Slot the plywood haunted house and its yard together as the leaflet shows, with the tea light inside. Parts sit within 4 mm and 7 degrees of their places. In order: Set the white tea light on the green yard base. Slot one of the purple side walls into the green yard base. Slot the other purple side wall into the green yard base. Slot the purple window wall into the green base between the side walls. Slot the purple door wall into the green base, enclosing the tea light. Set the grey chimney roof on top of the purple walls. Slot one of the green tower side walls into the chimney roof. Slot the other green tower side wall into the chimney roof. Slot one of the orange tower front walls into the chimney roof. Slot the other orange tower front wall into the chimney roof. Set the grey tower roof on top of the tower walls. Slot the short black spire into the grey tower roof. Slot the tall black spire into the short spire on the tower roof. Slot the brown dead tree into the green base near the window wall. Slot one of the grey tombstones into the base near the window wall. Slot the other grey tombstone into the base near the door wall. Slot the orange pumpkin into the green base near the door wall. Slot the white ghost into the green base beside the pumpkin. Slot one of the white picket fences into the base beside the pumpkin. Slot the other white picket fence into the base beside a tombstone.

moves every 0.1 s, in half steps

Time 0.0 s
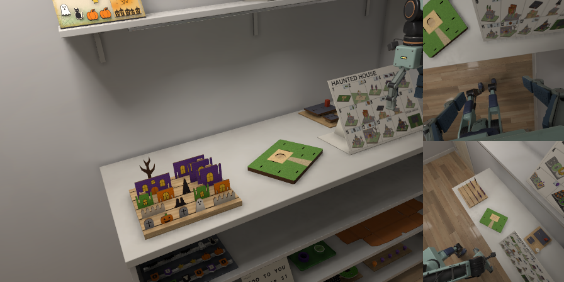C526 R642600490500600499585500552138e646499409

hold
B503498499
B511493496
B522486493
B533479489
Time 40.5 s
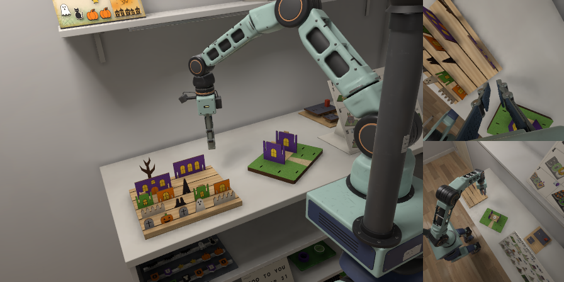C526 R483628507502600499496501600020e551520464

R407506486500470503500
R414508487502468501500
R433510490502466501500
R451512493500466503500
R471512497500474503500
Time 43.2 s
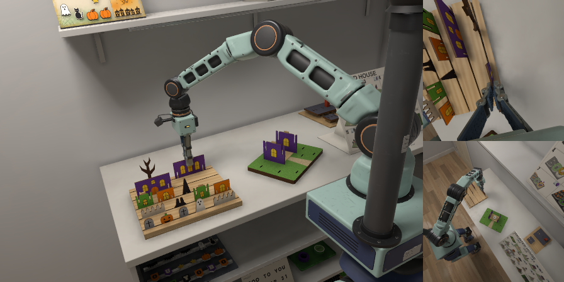C526 R464643505501600500461500592002e535537469

R503466500500498500500
R510440503500492500500
R525424508500484500500
R545426515500482500500
R566436522498482499500
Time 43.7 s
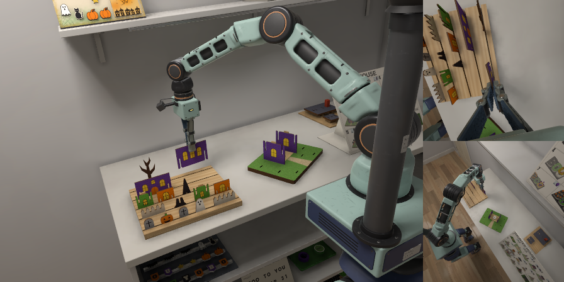C526 R469627506501600501452500588002e543528467

R579448528498482499500
R583460532498484499500
R588468533498488499500
R591474532498488499500
R592478531500490500500
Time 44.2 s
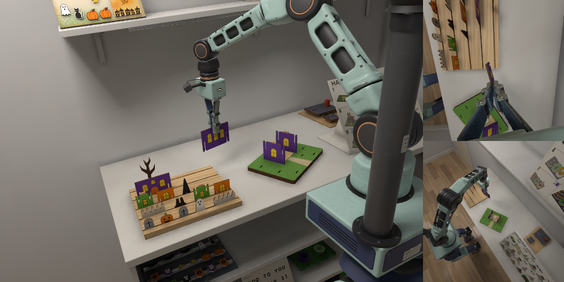C526 R493616515500600500440500580002e560517467

R592482531500490500500
R595486531498490499500
R595488531500492497500
R592490531501492498500
R592492531500490500500
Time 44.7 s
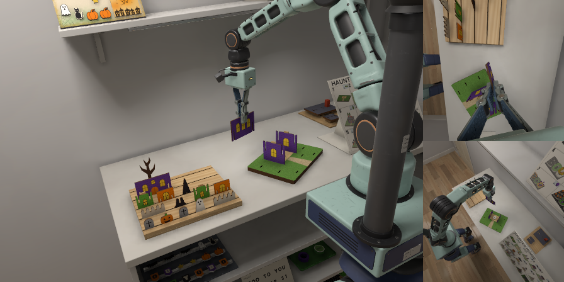C526 R519612523500600501433500575002e575510464

R596496532498488499500
R593500532498488499500
R582508527501484498500
R567518523501482498500
R541524514501488498500
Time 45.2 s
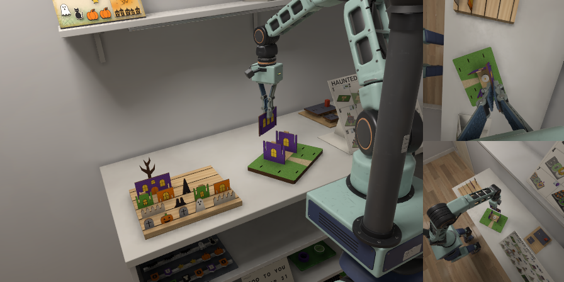C526 R542614531500600500424500564002e585508463

R518526507498492499500
R504520501
R502514501
hold
R500502500
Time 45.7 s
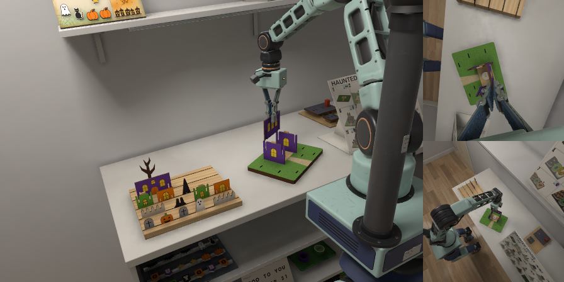C526 R545618532501600500421501562002e586509465

hold
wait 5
R498502499503500500500
R498506499
R500508500
R500510500
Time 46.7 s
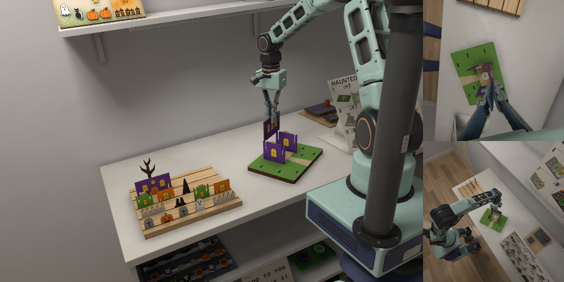C526 R545619532501600501421500562002e586509465

R500512500
R500512500
R500512500
R500510500
R500510497
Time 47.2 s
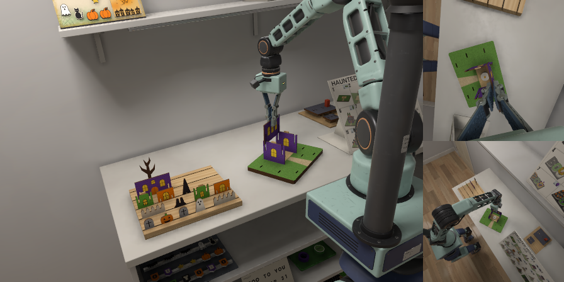C526 R545623532501600501421500562002e585510466

R501510498
R500510500
R499510502
R500510500
R502510501
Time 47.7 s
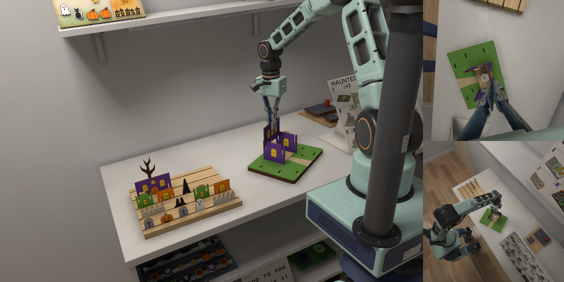C526 R544625531501600501421500562002e585511468

R500512500
R500512500
R500510500
R500510500
R500510500
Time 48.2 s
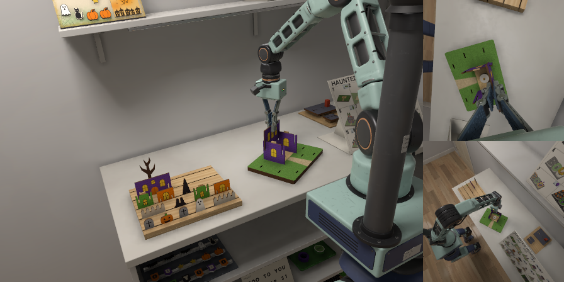C526 R545629532501600501421500562002e585512469

R500510500
R500510500
R500512500
R500510500
R500510500
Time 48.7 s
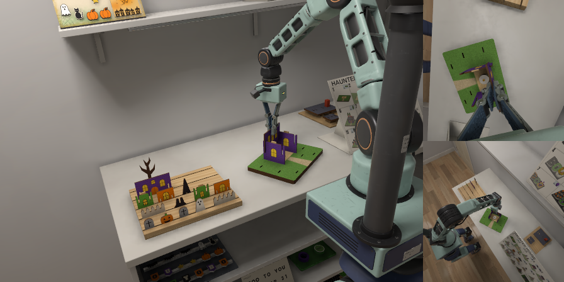C526 R545632532501600501421500562002e584513470

R500512500
R500512500
R500510500
R500510500
R500510500
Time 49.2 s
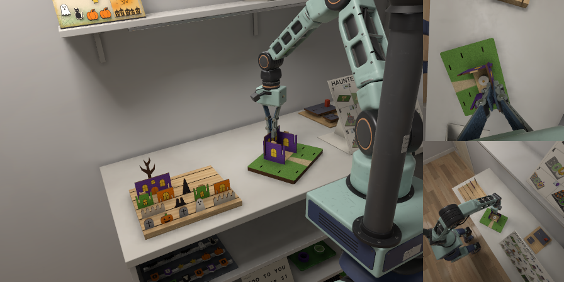C526 R545635532501600501421500562002e584514472

R500510500
R500510500
R500510500
R500510500
R501512498
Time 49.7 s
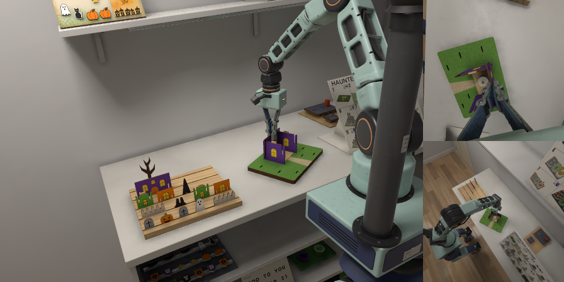C526 R545637532501600501421500562002e584515473

R501512498
R500510500
R499510502
R500508500
hold
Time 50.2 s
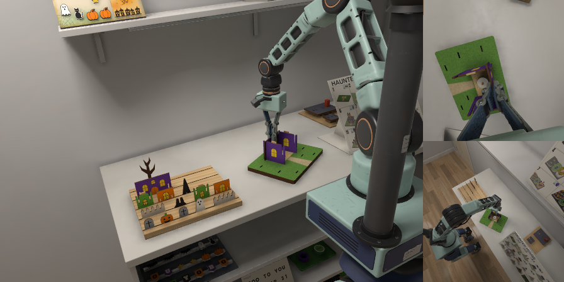C526 R545640532501600501421500562002e583516474

hold
R500500500
hold
hold
hold
R500500500500500500514
